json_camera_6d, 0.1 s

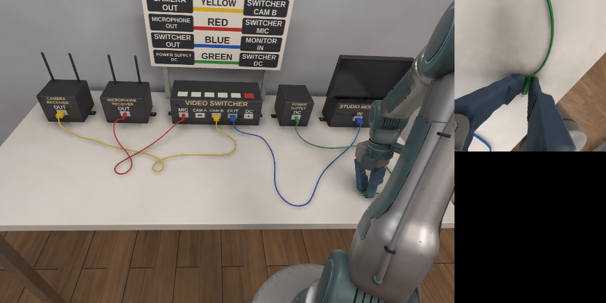R 426 123 822, 5 87 48, 42 42 -81, 13. Base. Camera 637, 5 -73 -68
{"arm": {"position": [0.426, 0.123, 0.822], "rotation": [0.908, -0.243, 0.342, 0.417, 0.419, -0.807], "gripper": 0.013}, "base": [0.000, 0.000, 0.000]}

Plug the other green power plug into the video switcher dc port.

{"arm": {"position": [0.427, 0.123, 0.822], "rotation": [0.908, -0.251, 0.336, 0.412, 0.386, -0.825], "gripper": 0.010}, "base": [0.000, 0.000, 0.000]}
